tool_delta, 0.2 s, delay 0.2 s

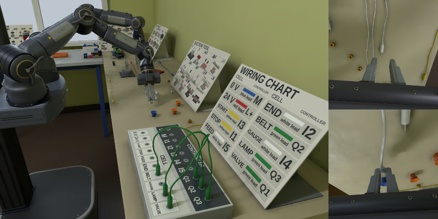R -66 439 1076, 12 87 -48, 98 -3 19, 11. L -147 346 1414, 0 100 1, -97 0 -23, 26. Base. Camera 1267, 0 42 91, 100 0 0

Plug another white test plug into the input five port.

R505499489500531504489 L502500513500485500500 B500500500
